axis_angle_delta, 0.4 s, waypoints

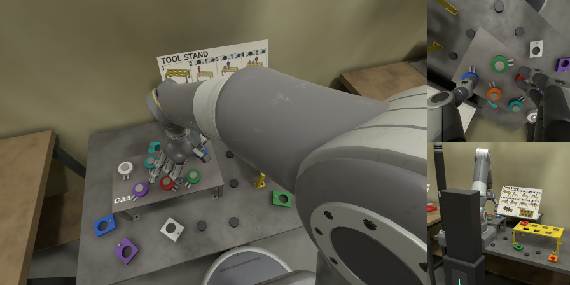R 537 157 249, 0 -1 -100, -52 85 -1, 83, tips 0 -57 176, 30 49 178, 0 49 178, -30 120 161. Base. Camera 222 151 839, 52 -14 -84, -27 -96 0

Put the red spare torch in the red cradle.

position: -1.2 7.1 -2.1; rotation: 0.03 0.02 1.00 7.6; gripper: 7.6; thumb: 0.0 0.7 -0.1; index: 0.0 -0.4 0.0; middle: 0.0 -0.4 0.0; ring: 0.0 0.4 -0.4
base: 0.0 0.0 0.0
